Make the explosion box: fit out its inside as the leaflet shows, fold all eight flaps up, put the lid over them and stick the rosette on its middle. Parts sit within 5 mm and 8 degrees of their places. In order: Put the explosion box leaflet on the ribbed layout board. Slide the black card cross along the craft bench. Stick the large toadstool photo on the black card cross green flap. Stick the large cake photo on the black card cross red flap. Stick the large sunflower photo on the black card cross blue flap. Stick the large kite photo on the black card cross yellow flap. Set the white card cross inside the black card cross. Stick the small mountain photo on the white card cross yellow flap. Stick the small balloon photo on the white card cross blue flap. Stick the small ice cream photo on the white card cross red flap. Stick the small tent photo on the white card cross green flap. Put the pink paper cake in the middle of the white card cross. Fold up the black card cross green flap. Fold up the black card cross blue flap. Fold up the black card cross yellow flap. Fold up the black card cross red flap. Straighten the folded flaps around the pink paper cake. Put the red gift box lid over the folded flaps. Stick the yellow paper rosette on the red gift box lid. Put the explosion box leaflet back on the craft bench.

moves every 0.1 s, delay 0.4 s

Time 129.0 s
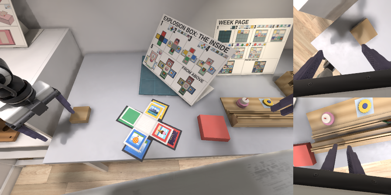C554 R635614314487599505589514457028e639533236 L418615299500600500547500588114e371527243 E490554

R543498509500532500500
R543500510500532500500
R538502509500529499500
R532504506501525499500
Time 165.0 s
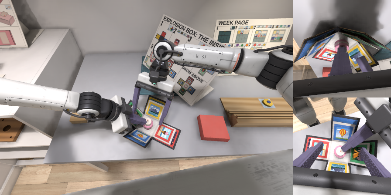C554 R501621309479589458411500545112e583553307 L498632310556581518470500595000e401535280 E490554

R523482493507529494500
R527490487506530493496
R528499484505530493500
R527506482505530492500e531490481
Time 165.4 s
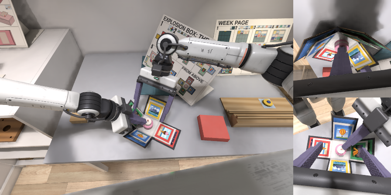C554 R504614311477590462414500552112e587550307 L498632310557580518470500595000e401535280 E490554

R527512482504530491500
R525518484502530491500
R522524486501530491500
R518529488500530491500
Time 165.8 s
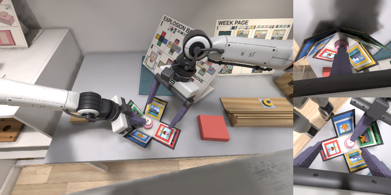C554 R515609306474595483445500584115e605544299 L498632310556581518470500595000e401535280 E490554

R514533491499530490500
R511534493498530490500
R509534496498529491500
R507534497498526492500
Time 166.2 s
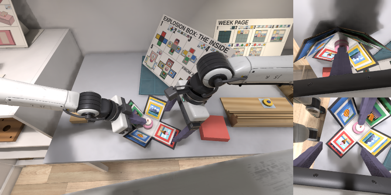C554 R525617299482598498488499599114e612544293 L498631310556581518470500595000e401535280 E490554

R503529499498515495500
R501522500499505498500
R500514501e499504500
R499509500500500501481e498500501
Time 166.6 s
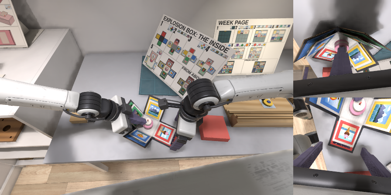C554 R531631295496600501532500595114e608552295 L498632310556581518470500595000e401535280 E490554

hold
hold
hold
hold
